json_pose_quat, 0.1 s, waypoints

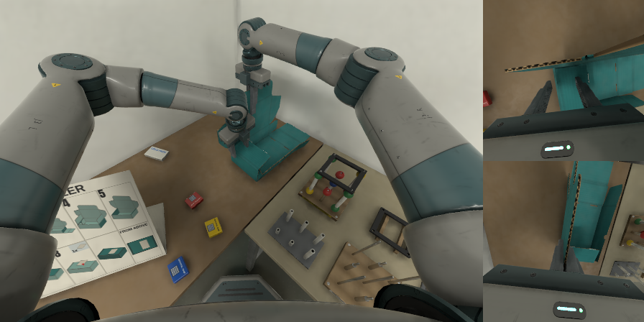R 745 -66 213, -2 -3 -100, -76 -65 4, 2. L 636 -13 100, 25 -6 -97, 63 -75 21, 61. Base. Head -2 50. Camera 132 -2 627, 64 -2 -77, -4 -100 0
{"right": {"position": [0.745, -0.066, 0.213], "rotation": [0.019, 0.909, -0.417, -0.004], "gripper": 0.002}, "left": {"position": [0.636, -0.013, 0.100], "rotation": [0.071, 0.929, 0.347, 0.111], "gripper": 0.061}, "base": [0.000, 0.000, 0.000], "head": [-0.036, 0.872]}

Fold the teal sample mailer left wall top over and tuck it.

{"right": {"position": [0.744, -0.066, 0.205], "rotation": [0.020, 0.909, -0.416, -0.020], "gripper": 0.000}, "left": {"position": [0.636, -0.014, 0.097], "rotation": [0.070, 0.929, 0.345, 0.109]}, "head": [-0.034, 0.865]}
